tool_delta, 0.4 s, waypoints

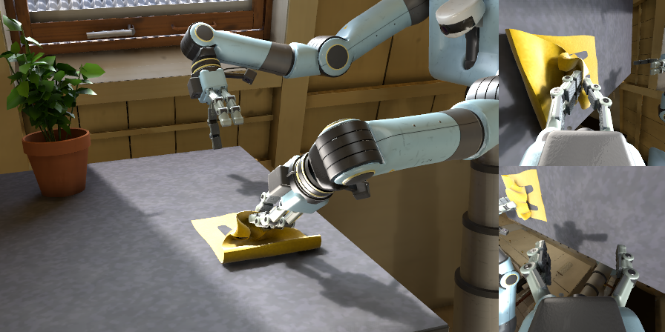R -64 293 1208, 22 82 -53, -31 58 76, 104. L 6 338 873, -47 59 65, -1 -74 67, 3. Camera 380, -1 28 96, 100 5 0

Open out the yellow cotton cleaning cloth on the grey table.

R500501500500500500500 L512505479492493488498
